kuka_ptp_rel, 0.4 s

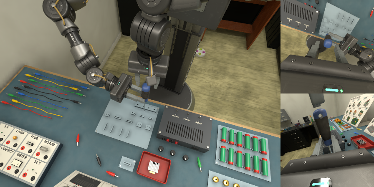R joints 71 27 -113 89 15 32 -113, 495 41 171, -11 99 -9, 99 11 -1, 26. L joints 117 7 -113 102 -64 23 23, 494 55 272, 0 -3 -100, 32 -95 2, 50. Torso joints 780. Base. Camera 777 200 719, -45 -28 -85, -50 86 -2

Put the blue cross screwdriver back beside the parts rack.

R: PTP_REL {A1 1.39, A2 1.95, A3 -0.77, A4 3.15, A5 -1.22, A6 -5.98, A7 0.82}
R: GRIP(0.4)
L: PTP_REL {A1 -0.65, A2 0.81, A3 -1.12, A4 -0.69, A5 0.35, A6 -0.47, A7 -2.44}
L: GRIP(46.2)
